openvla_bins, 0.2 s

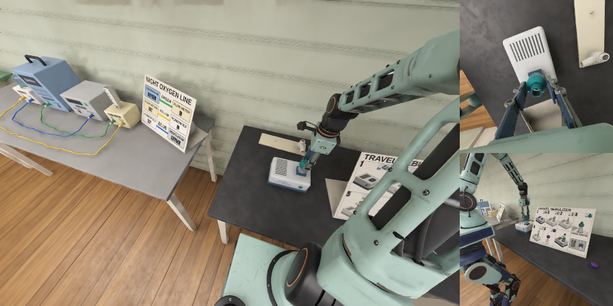R 322 42 676, 0 62 78, 34 -74 58, 46. Base. Camera 708, 0 -62 -79

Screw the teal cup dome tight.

128 129 129 128 131 132 67 128 128 128
